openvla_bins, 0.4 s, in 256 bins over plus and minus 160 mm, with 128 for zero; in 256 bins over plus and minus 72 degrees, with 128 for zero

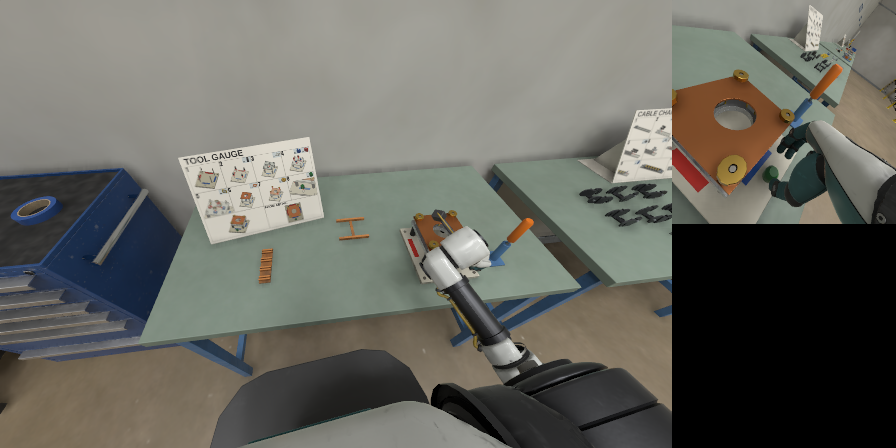R 357 113 670, -4 54 84, 93 -29 23, 37, tips 15 20 124, 24 73 126, 6 72 125, -10 40 62, -22 40 56. Base. Head -12 48. Camera 1503, 0 -66 -75

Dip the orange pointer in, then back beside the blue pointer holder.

129 121 120 128 128 128 97 128 128 128 128 128 128 128 128 128 128 128 130 128 128 129 128 128 128 128 128
